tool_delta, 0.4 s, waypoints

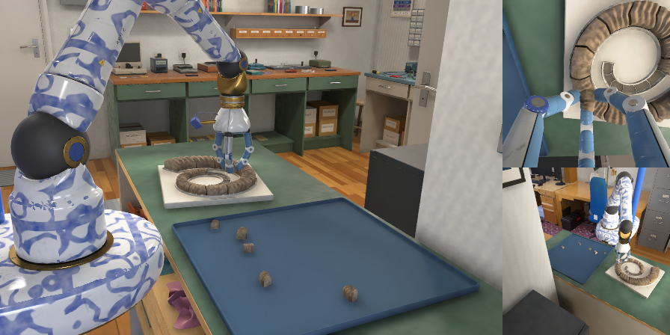R -43 356 1073, 0 100 -1, 16 1 99, 20, tips 0 -18 146, 17 10 147, -14 9 146. Base. Camera 441, 1 32 95, 100 -2 0

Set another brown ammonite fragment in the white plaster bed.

R560588499500500550485t500505498i492493496m503500499 B500500500
